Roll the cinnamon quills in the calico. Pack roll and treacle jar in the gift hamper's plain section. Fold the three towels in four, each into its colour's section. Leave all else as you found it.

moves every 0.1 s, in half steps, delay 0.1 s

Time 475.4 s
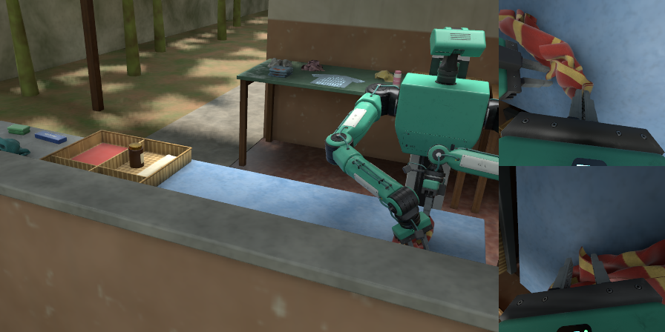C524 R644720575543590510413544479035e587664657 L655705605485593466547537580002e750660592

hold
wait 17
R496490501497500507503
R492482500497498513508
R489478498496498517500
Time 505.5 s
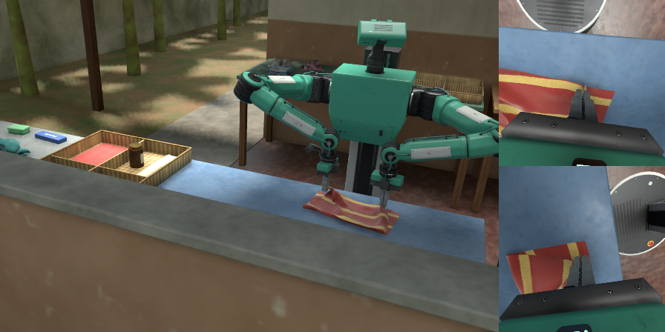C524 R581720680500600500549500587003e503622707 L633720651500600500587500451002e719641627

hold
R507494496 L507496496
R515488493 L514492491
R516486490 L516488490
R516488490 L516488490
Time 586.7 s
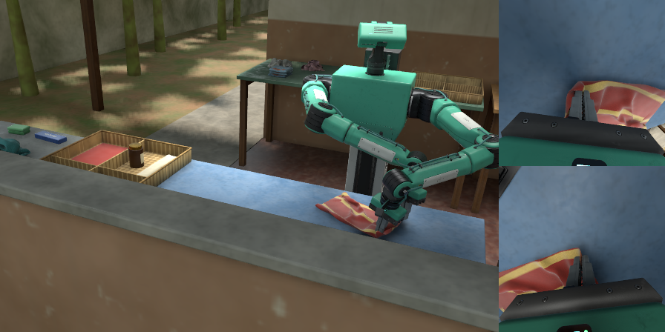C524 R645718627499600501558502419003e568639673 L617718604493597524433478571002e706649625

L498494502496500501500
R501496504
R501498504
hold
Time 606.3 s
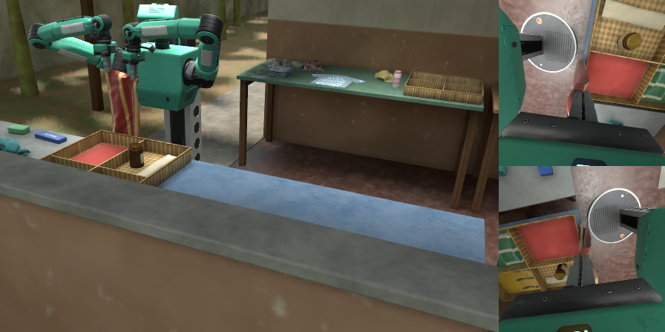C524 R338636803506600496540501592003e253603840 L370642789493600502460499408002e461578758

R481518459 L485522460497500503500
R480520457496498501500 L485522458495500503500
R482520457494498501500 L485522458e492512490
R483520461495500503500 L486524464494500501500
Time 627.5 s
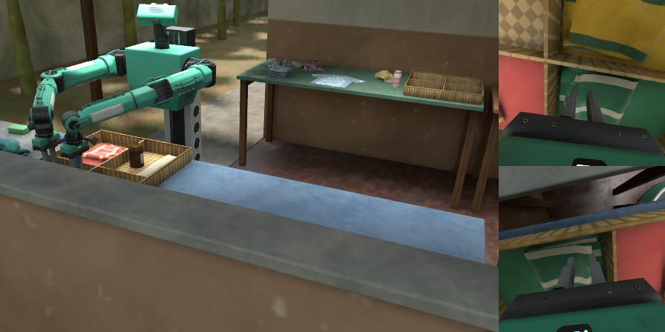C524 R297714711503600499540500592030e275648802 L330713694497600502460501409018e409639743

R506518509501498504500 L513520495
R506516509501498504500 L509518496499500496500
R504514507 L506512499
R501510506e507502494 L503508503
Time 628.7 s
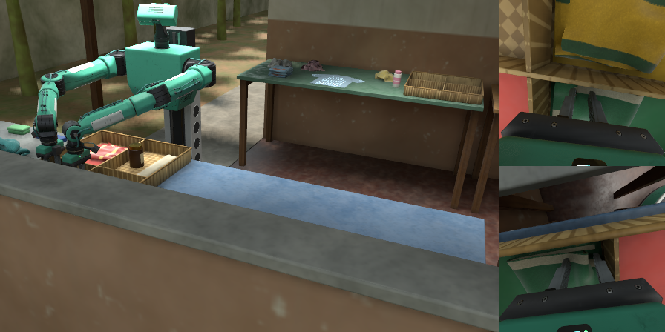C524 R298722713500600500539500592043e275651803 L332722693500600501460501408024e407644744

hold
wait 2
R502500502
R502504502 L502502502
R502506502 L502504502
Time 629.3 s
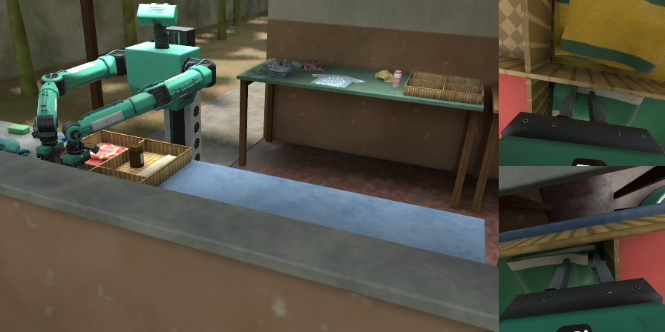C524 R298722713500600499539501592043e275651803 L332722693500600501460501408024e407645744

hold
R500506502 L502504502
hold
hold
L502506502
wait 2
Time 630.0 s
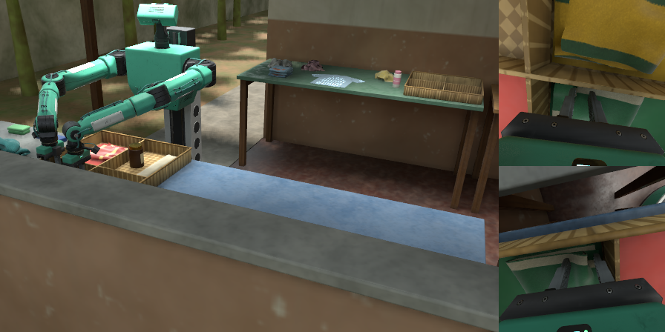C524 R298722713500600499539501592043e275651803 L332722693500600501460501408024e407645744

R502504502502500500500
R502504502504500499500 L502504502502500500500
R500506502
L502506502
R500506502502500500495 L503506503500498500503
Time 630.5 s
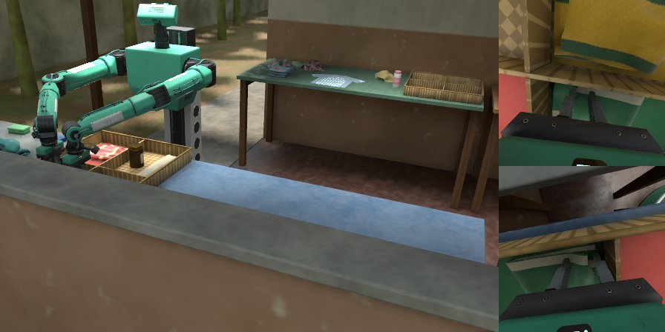C524 R298722713500600500539500592043e276652802 L332722693500600502460502409024e406645744

R500504498
R499504496 L503504503500500500503
R500504498500500500494 L505502505
R500506498 L505504505500500500503
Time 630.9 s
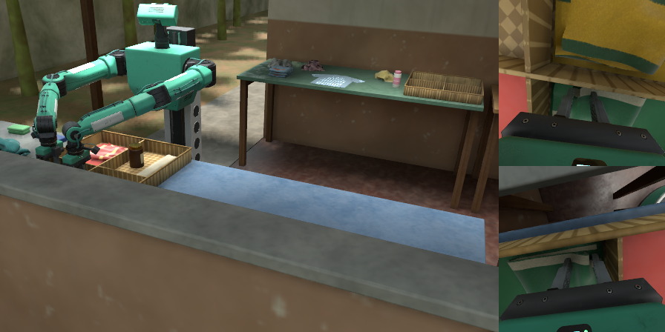C524 R298722712500600500539500592032e277652801 L332722693500600502460502408030e407645744

R500504498502500500494 L503504505
R499504496 L503504505500500498503
R499504496500500500495 L504504507
R499506496500500500500 L504504507500500500503
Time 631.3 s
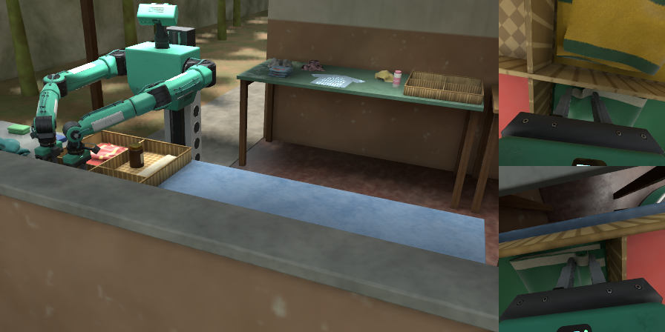C524 R297722710500600501539500592021e278652801 L332722694501600501460501408035e407645744

R500506498500500500495
R500504498 L505506505502500500503
R500504498502500500495
R499506496 L503504505500500500503
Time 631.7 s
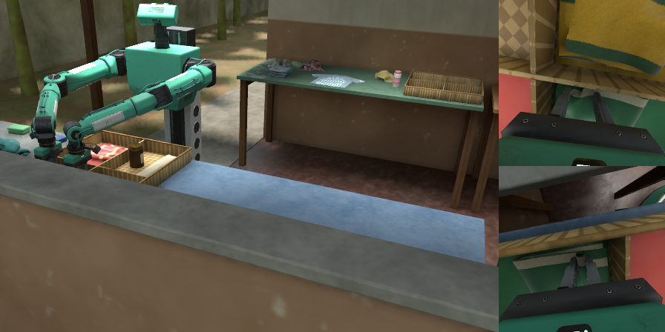C524 R297722710500600501539499592014e279652800 L333722694500600502460502408041e408644743

R499504496500500500496 L506504507
R497504497 L505506505500500500503
R497506495500500500496 L503506505
R499504496500500500504 L503504505
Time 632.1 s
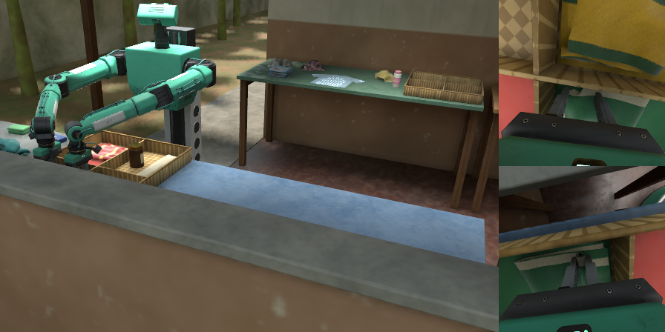C524 R296722708500600501539499592013e281652799 L333722695500600501460501408047e410644743

hold
R500506500
hold
R500504502
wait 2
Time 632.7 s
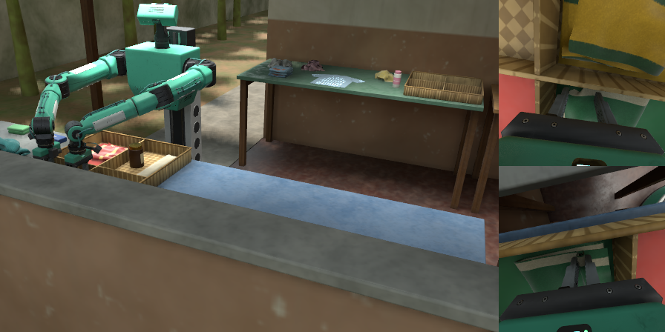C524 R296722708500600501539499592013e281652799 L333722695500600501461501408047e410644742

R500496502
R500492502500500498500
R502488502
R503484503498500498500
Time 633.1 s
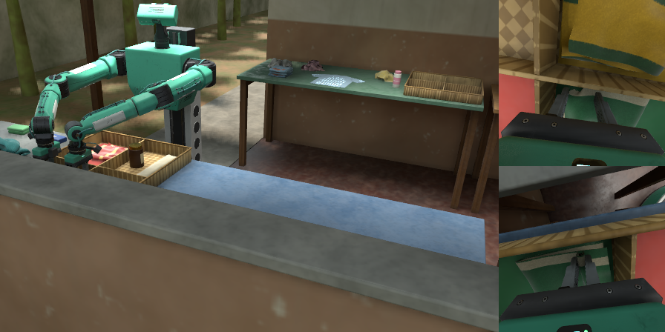C524 R296722708500600501539499592013e280652799 L333722695500600501461501408047e410644742

R504478507
R502478510
R502486508
hold
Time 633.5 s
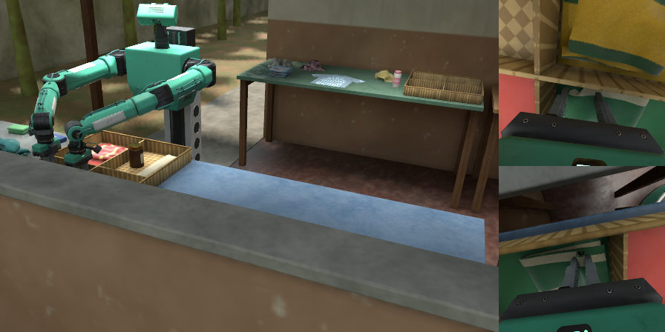C524 R296717709501600500540500592013e278650801 L333722695500600501461501408047e410644742

R502498502
hold
hold
R500496502508500498500
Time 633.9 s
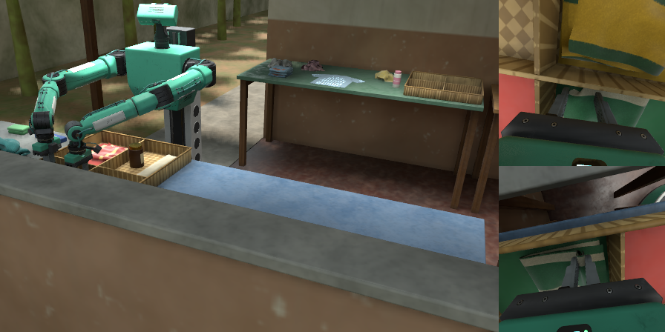C524 R296717709501600500539500592013e278650801 L333722695500600501461501408047e410644742

R500494502517500494500
R502496500519500494500
R502496500519500494500
R502494502519500494500
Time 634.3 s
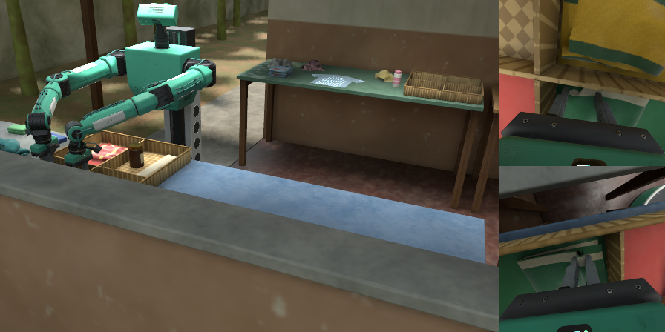C524 R296717709505599512539487591013e288651795 L333722695500600501461501408047e410644742

R502494502519500494500
R500494502515500495500
R504494507509500496500e609506466
Re562504483
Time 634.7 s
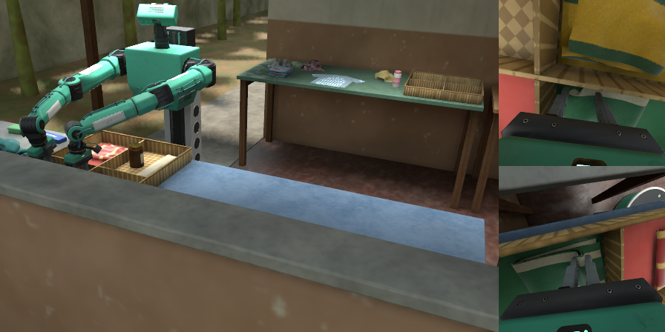C524 R296716708511596524538474589013e309652787 L333722695500600501461501408047e410643742

R502498510500500502500
hold
hold
hold
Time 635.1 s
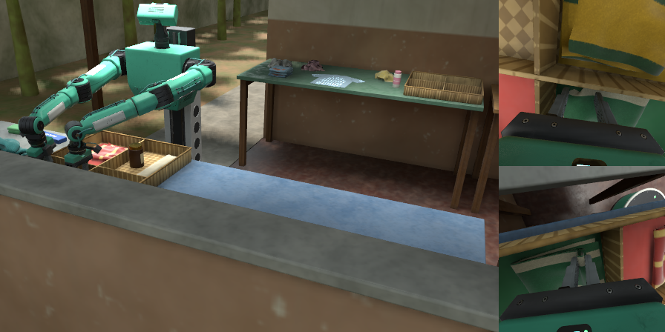C524 R296716708510596525538473588013e311652786 L333722695500600501461501408047e410643742

hold
R503486505496500501500e457494509
R503476505494500501500e421486523
R502472508492500502500e433484521
R503474505492500502500
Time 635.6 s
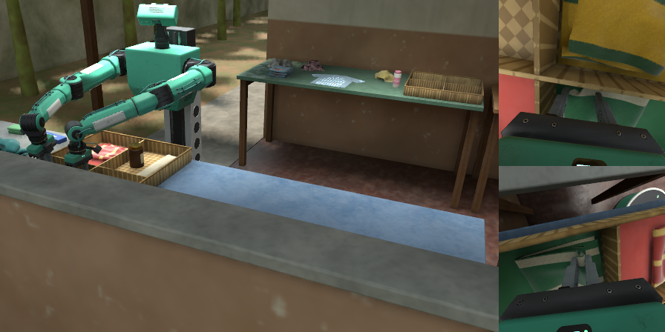C524 R297712708509597521538477589013e298649790 L333722695500600501461501408047e410644742

R505478503
hold
hold
hold
R506496517500502500533 L505504503500502498500
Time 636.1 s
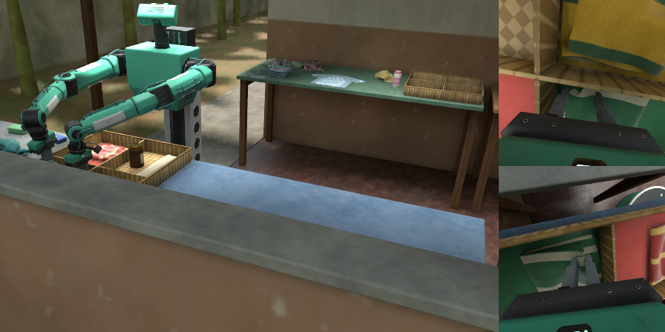C524 R297710708508598519539479590013e294648791 L333722695500600501461501408047e410643742

R511492530 L505502503498502498500
R507492525 L505492503498502498500
L505480503
L504470501
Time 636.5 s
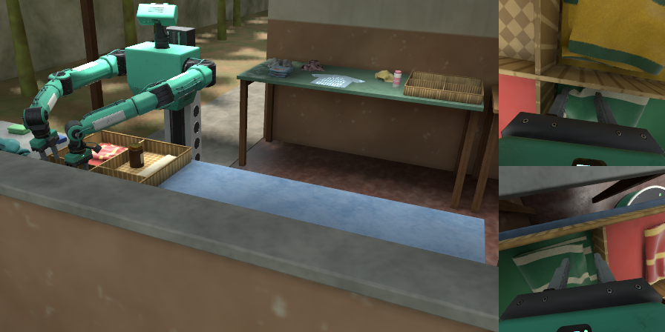C524 R299709712509598519539479590046e287647795 L333721695501600500459500409047e411642742

R503498503 L503468503
L501478504
hold
L502498502
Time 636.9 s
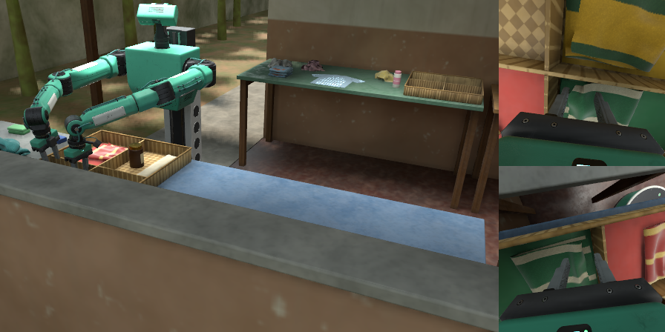C524 R299709712509598519539479589046e287647795 L333716695501600500459500409047e412640742

hold
hold
hold
L503496503
R501498506
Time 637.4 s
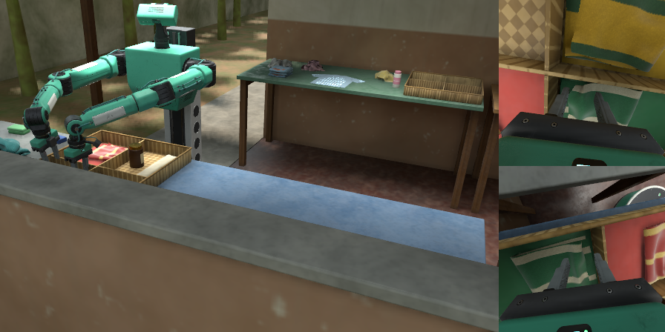C524 R299709712509598519539479589046e287647795 L333717695501600500459500409047e412640742

hold
hold
hold
R502508502493498504495 L498500502500500500496
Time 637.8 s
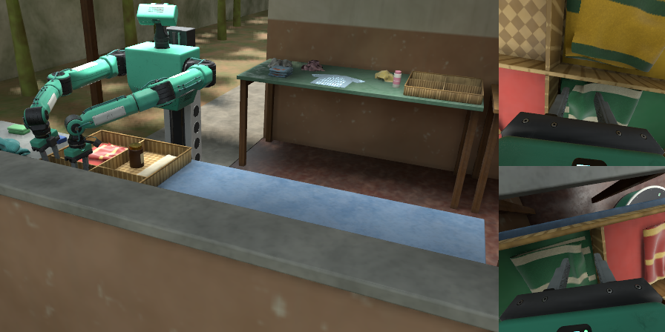C524 R299709712509598519539479589046e286647795 L334716695501600500459500409047e412640741

R500518500485498507500 L497500503
R496522501483500508494 L497500503500500500495
R496520499481500506494 L496498501
R498520498481500506500 L496500501500498500496
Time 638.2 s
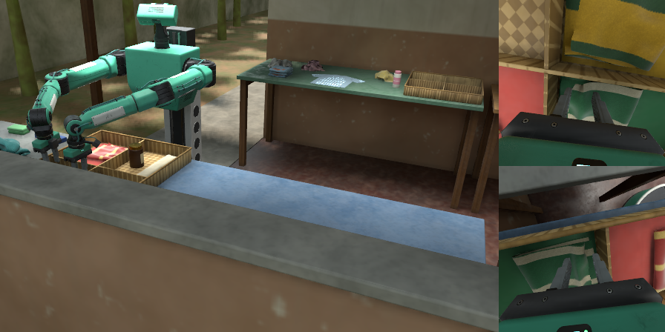C524 R298713712504599509539490591035e279649800 L333717695501600500459501409038e411640742

R498518498485500507497 L496500501
R500510500491500504500
hold
hold
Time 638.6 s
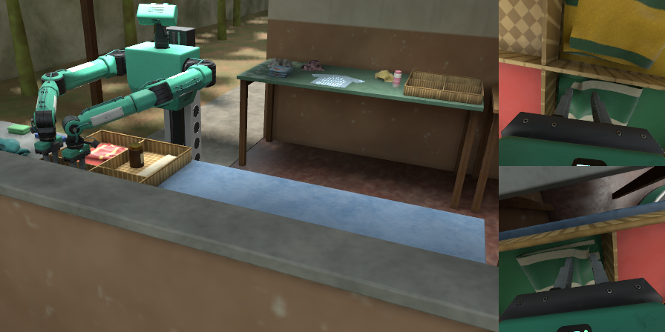C524 R298717711500600500540500592032e276650802 L332717695501600500460501408034e409641743

R502498502
R502498502500500500495
R500500498 L500500502498500502500
R499502496500500502500 L502504502
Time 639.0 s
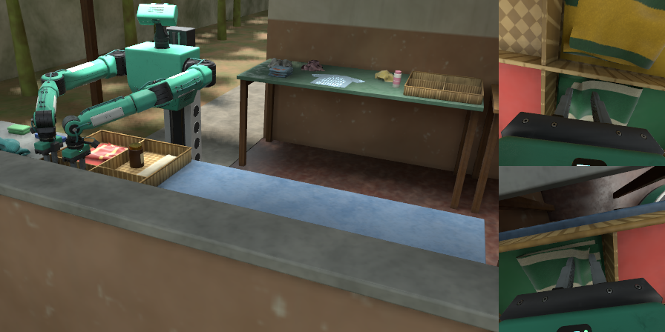C524 R298717711500600500540500592027e276650802 L332717695501600500460501408034e410641742

R502506498 L502504502
R502510502500500500496 L501504504
R500510500 L501504504
R498506498500500500495 L503504503
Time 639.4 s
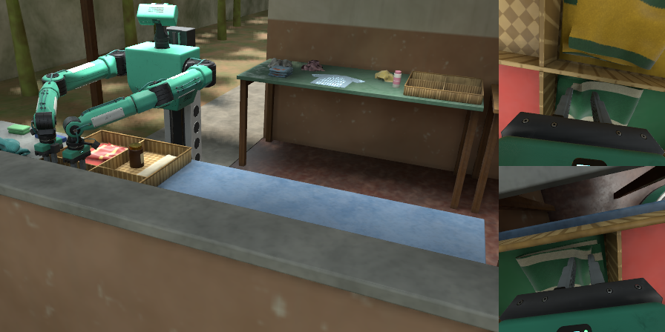C524 R298719710500600500540500592023e278651801 L332718695500600500460500408034e410642742

R500502498 L502504502
R500502498500500500496 L502506502
R502504498 L503506503
R502504498 L503504503
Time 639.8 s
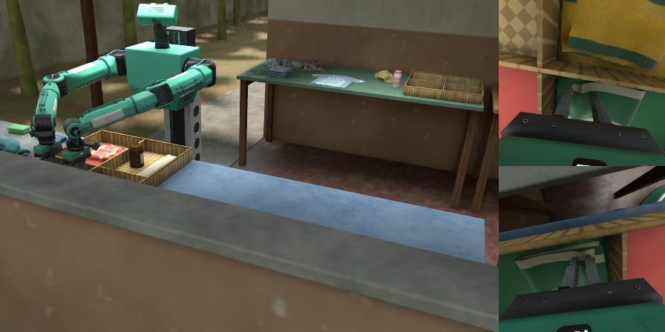C524 R297720709500600500540500592014e279652800 L332720695500600500460500408034e410643742

L502500502
R500498502
hold
hold
hold
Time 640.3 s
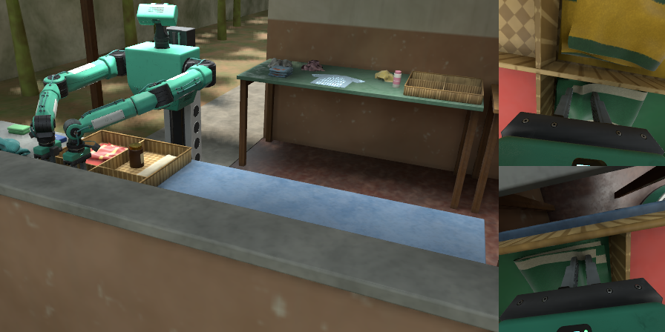C524 R297721709500600500540500592014e279652800 L332721695500600500460500408034e410643743

R504498507491500506514e487494507
R507498513483500508500e469490519 L502500502500502500500
R504500511489500504500 L501500504
R503506505 L501502504
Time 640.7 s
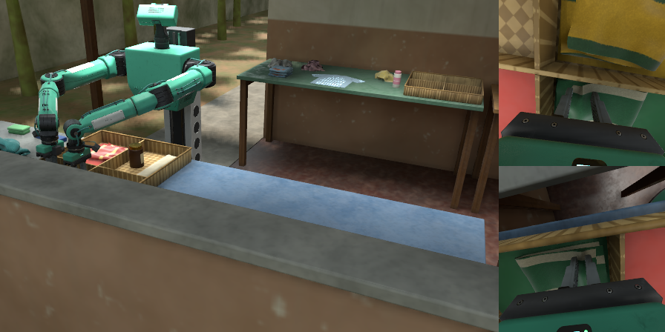C524 R298721711496600493539508592020e274650803 L332721695500600500459500409034e410643743

hold
hold
R500498502498500500500
hold
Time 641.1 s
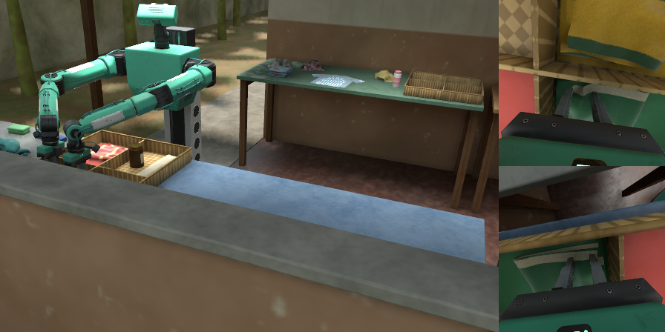C524 R298722710496600492539509592028e274651803 L332722695500600500459500409034e409644743

hold
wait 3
R500500500
hold
hold
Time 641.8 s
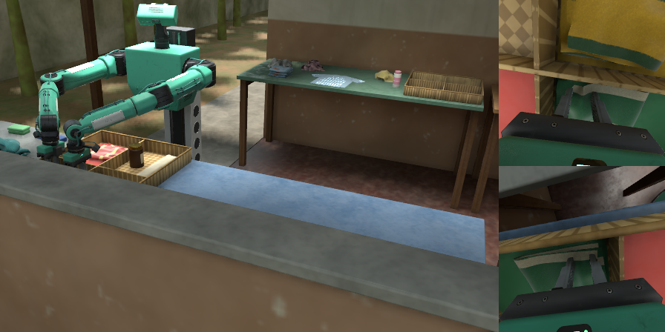C524 R298722710496600492539509591028e274651803 L332721695500600500459500409034e409644743

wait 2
L502500502
R502502502 L502502502
L502504502
hold
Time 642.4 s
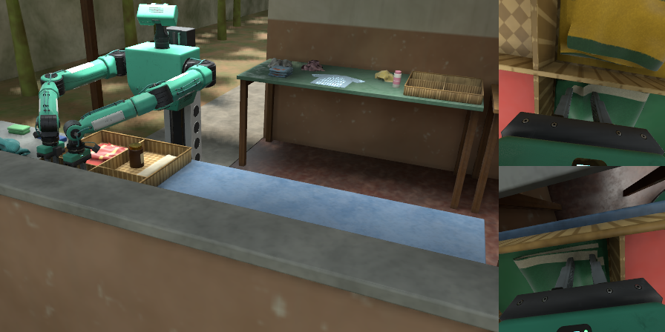C524 R298722710496600492539509591028e274651803 L332722695500600500459500409034e409644743

L500502502
R500502500500500500495 L502504502500500500494
R500502498
R499500496 L502502502500500500496
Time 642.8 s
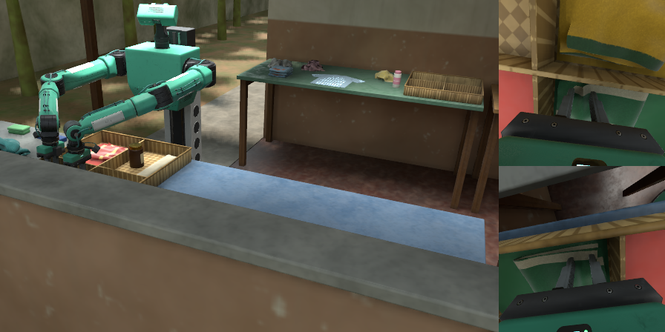C524 R298722710496600492539508592023e275651803 L332722695500600500459500409028e409645743

R499502496500500500496
R499502496 L503502503500500500494
R500500498500500500496
R500502498 L502504502500500500495
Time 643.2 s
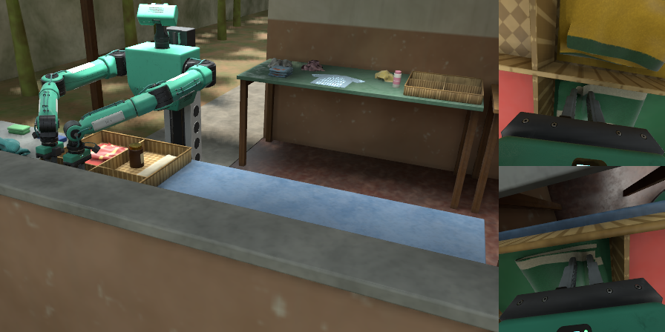C524 R297722709496600493539508592016e276651802 L332722695500600500459500409019e409645743

R500502498500500500496
R499500496 L503502503500500500495
R499502496500500500497
L503502503500500500497
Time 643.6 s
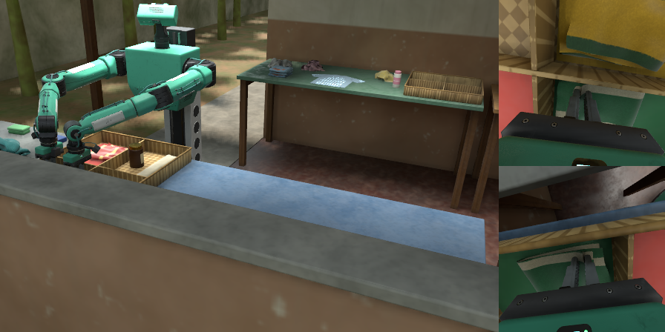C524 R297722708496600493539508592008e277652802 L332722695500600500459499409009e409644743

R500500500498500500497
R500502498 L503504503500500498497
R500502500
L503502503502500500500
